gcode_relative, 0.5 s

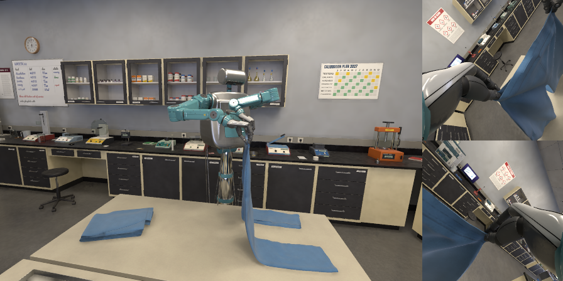R 558 -248 598, 42 18 -89, 67 59 44, 0, tips 15 37 125, 21 50 125, 4 48 125. L 329 -55 599, 10 5 -99, -89 -45 -11, 0, tips 15 -41 126, 23 -50 126, 6 -52 126. Base. Camera 1323 -904 778, -85 49 -18, 49 87 1

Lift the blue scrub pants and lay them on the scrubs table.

T1 G91 G1 X-23.4 Y-25.6 Z-35.5 A-0.3 B-0.3 C-1.1 S0.0
T2 G91 G1 X-23.8 Y-25.3 Z-35.7 A0.0 B0.4 C-2.6 S0.4
